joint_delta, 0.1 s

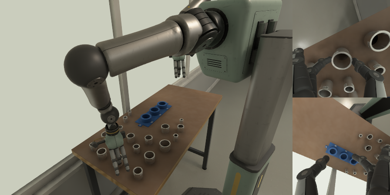R joints 125 20 -127 124 -53 15 51, 416 -93 300, -1 0 -100, -74 67 1, 59, tips 0 -41 145, 23 101 131, 0 36 146, -23 101 131. L joints 43 85 -88 110 -49 -18 -86, 291 471 46, -2 1 -100, 97 -25 -3, 48, tips 0 35 145, 23 -95 135, 0 -31 146, -23 -95 135. Torso joints 933. Base. Camera -272 716 645, 71 -55 -44, -63 -77 -5

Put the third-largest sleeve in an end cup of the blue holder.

R447509477539512418429492t500502500i500500499m500491499r500500499 L518518517532462503521485t500489498i500507505m500516496r500507505 T499 B500500500
